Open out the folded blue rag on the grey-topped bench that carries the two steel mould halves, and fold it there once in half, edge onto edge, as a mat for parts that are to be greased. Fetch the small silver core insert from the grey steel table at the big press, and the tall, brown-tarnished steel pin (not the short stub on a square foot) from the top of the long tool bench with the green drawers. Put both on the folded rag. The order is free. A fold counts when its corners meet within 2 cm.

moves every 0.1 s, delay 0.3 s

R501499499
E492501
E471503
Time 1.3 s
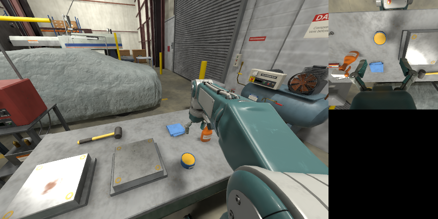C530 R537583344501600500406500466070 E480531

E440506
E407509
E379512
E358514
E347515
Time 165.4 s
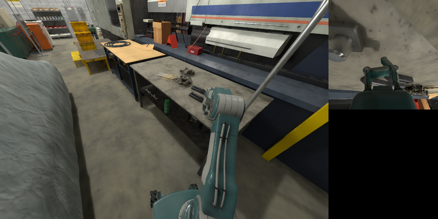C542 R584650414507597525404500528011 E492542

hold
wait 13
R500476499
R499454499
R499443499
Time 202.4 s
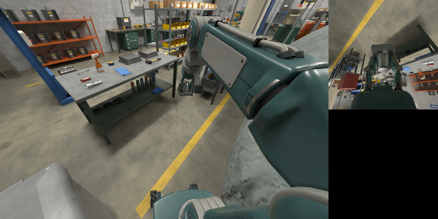C542 R524556348495594534401500486032 E492542

B568500500
B565500501
B563500501
B560500500
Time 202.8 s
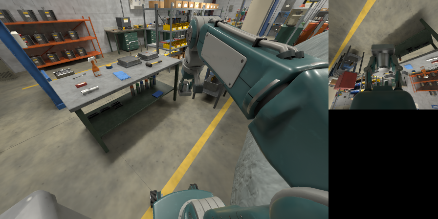C542 R524556348495594534401500486032 E492542

B556500500
B553500500
B549500500
B545500500
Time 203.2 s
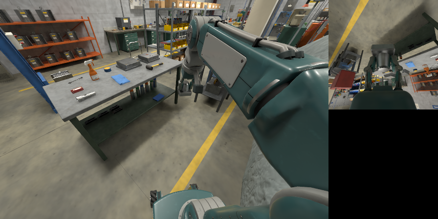C542 R524556348495594534401500486032 E492542

B541500500
B537500500
B532500500
B528500500
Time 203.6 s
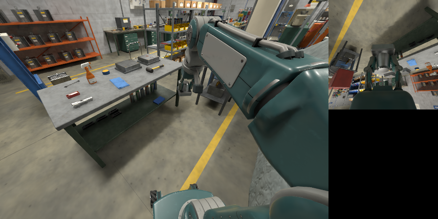C542 R524556348495594534401500486032 E492542

B523500500
B518500500
B513500500
B508500500
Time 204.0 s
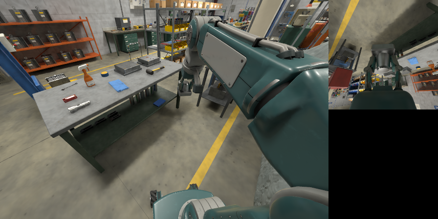C542 R524556348495594534401500486032 E492542

hold
B504499503
B510497508
B518495514
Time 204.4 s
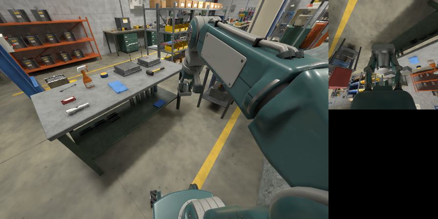C542 R524556348495594534401500486032 E492542

B526494520
B533492525
B540491530
B546490534
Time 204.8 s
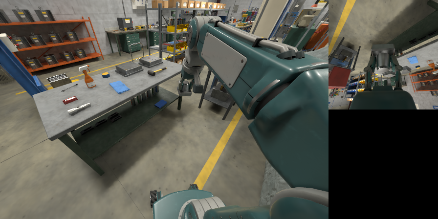C542 R524556348495594534401500486032 E492542

B551489539
B556488543
B561487546
B565486549
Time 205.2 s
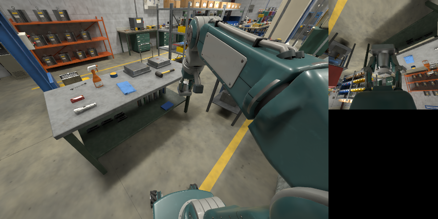C542 R524556348495594534401500486032 E492542

B567486551
B569486553
B571485554
B571485554
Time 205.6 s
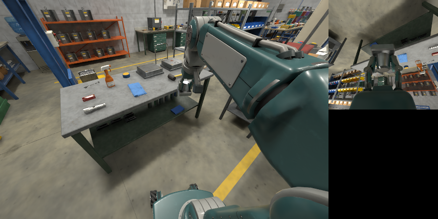C542 R524556348495594534401500486032 E492542

B570485553
B569486552
B568486551
B565486549
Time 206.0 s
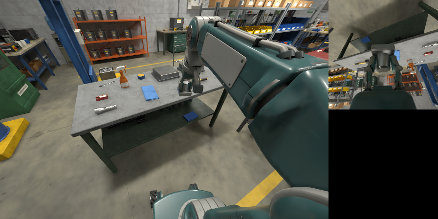C542 R524556348495594534401500486032 E492542

B560487547
B556488543
B551489539
B546490535
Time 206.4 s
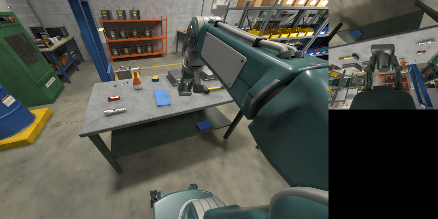C542 R524556348495594534401500486032 E492542

B539491530
B532492525
B525494520
B518495514
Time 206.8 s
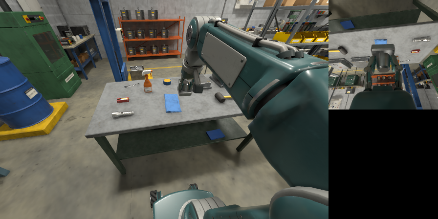C542 R524556348495594534401500486032 E492542

B511497508
hold
hold
hold
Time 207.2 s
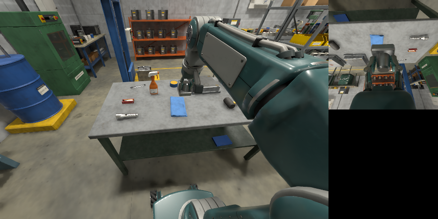C542 R524556348495594534401500486032 E492542

hold
hold
R503511515500501500500
R506525532499502500500
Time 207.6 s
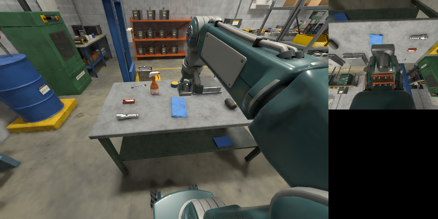C542 R524556348495594534401500486032 E492542

R507533540498502500500
R507531539499502500500
R506531539499502500500
R506531539499502500500
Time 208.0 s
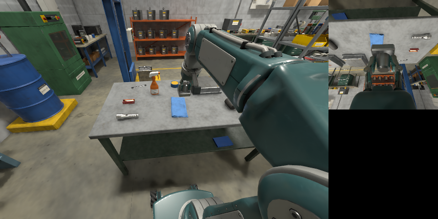C542 R525562355496594533401500487032 E492542

R507530539
R507530539499502500500
R507530539499502500500
R507531539499502500500
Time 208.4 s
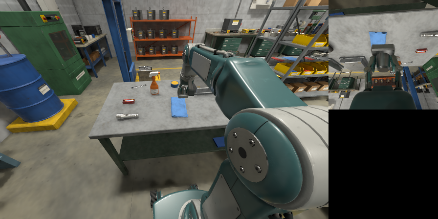C542 R527577372497595530400500490032 E492542

R507530538500502500500
R507530538499502499500
R506531538499502499500
R506534536499502500500
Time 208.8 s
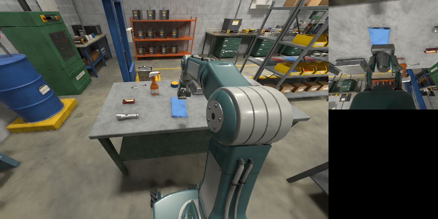C542 R530591389497596528400499493032 E492542

R505537531500502500500
R504540526
R503544518500501500500
R503546509
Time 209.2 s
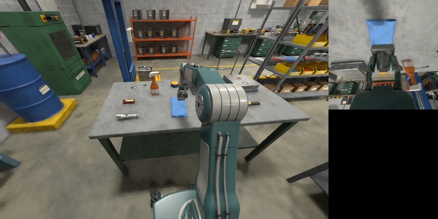C542 R532606406499597526400500495032 E492542

R502545503
R501540499
R500532498
R500525498
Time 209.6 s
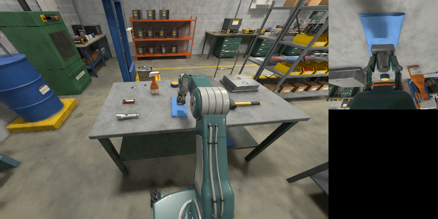C542 R533626414499597525400500497032 E492542

R501515498
R501507498
hold
R500498499
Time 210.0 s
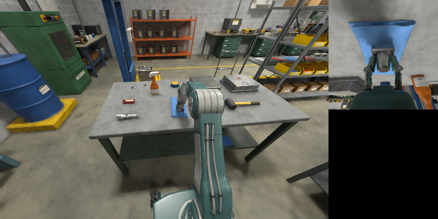C542 R533644414499597525400500497032 E492542

hold
hold
R501499499500500500510
R501499499500500500506
hold
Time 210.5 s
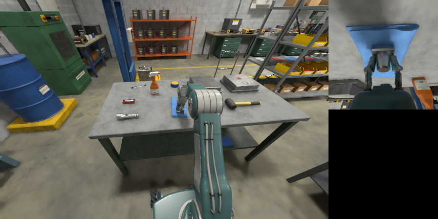C542 R533645414499597526400500497032 E492542

hold
R500499499500500500516
hold
hold
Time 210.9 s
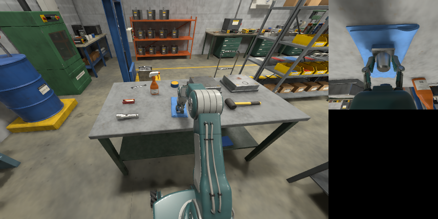C542 R533645414499597526400500497038 E492542

hold
R501498499500500500509
hold
hold
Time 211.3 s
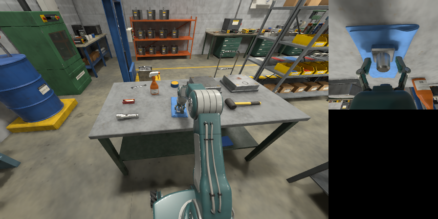C542 R533645414499597526400500497054 E492542

R500499499
R500493497
R500482495
R501472493
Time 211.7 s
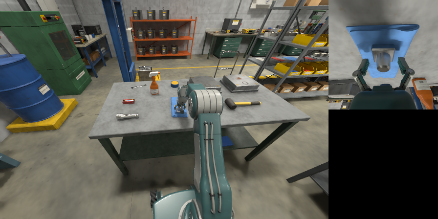C542 R533645414500597525400500497063 E492542

R501471492
R501469492
R501466492
R501461492
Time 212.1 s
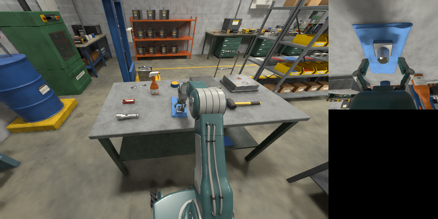C542 R533637412500597526400500497063 E492542

R501457491
R501454491
R501454492
R500465493
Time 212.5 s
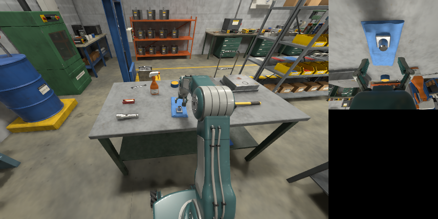C542 R533622409500597526400500497063 E492542

R500482496
hold
hold
hold
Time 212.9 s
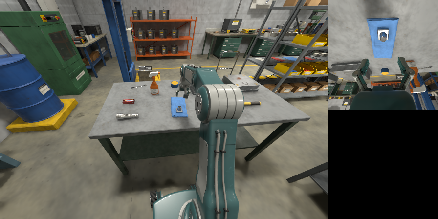C542 R533606406500597526400500497063 E492542

hold
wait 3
R498485482501499501500
R496471466502498501500
R495463459502498500500
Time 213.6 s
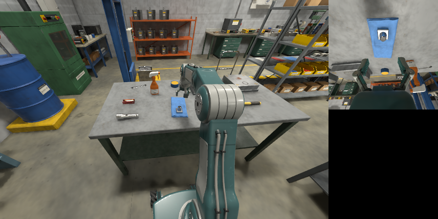C542 R533606406500597525400500497063 E492542

R494465460501498500500
R494465460501498500500
R494465460502498500497
R495465460501498500500
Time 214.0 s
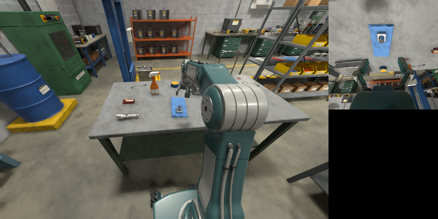C542 R531593391498596528400500494063 E492542

R495465460501498500500
R495466460501498500500
R495465460501498500500
R495465460501498500500
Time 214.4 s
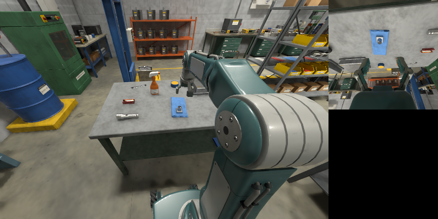C542 R529581376497595530400500492060 E492542

R495465460501498501500
R495465460501498501500
R495467463501498500500
R497479477
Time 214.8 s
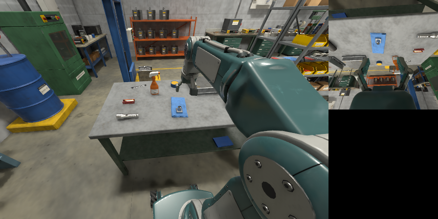C542 R526566359497594533401500489060 E492542

R499492491500499500500
hold
hold
hold
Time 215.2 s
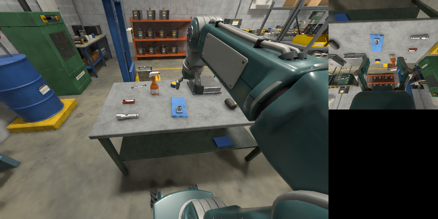C542 R525556347496594534401500487060 E492542

hold
B500501502
B500503509
B501507518
B501511527
B501514536
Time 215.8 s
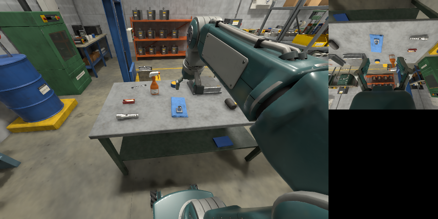C542 R524556347495594534401500486060 E492542

B501517545
B501520553
B501523560
B500525566
